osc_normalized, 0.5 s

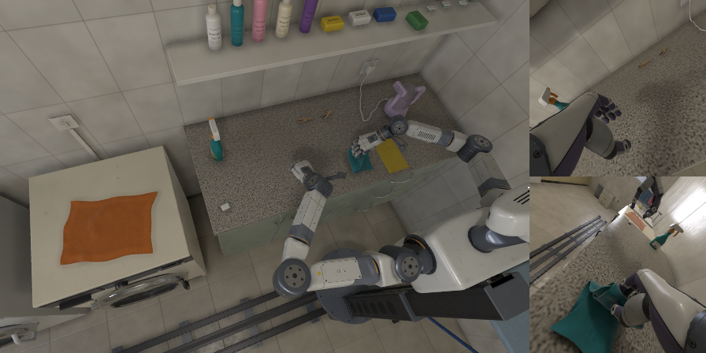R 557 -36 65, 1 5 -100, 4 100 5, 5, tips 17 40 122, 20 62 125, 5 59 126, -13 55 122, -27 55 109. L 501 313 161, 8 -11 -99, -100 0 -8, 47, tips 15 -15 125, 21 -78 125, 4 -78 125, -13 -78 122, -28 -80 109. Base. Camera 123 729 1196, 37 -23 -90, -34 -94 10

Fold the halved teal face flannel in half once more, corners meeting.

[-0.060, -0.055, -0.093, 0.059, -0.002, -0.227, 1.00, 0.000, 0.000, 0.000, 0.000, 0.000, 0.000, 0.000, 0.000, 0.000, 0.000, 0.000, 0.000, 0.000, 0.000, 0.000, 0.000, 0.000, 0.000, 0.000, 0.000, 0.000, 0.01, 0.000, 0.000, 0.000, 0.000, 0.000, 0.000, 0.000, 0.000, 0.000, 0.000, 0.000, 0.000, 0.000, 0.000, 0.000, 0.000, 0.000, 0.000]
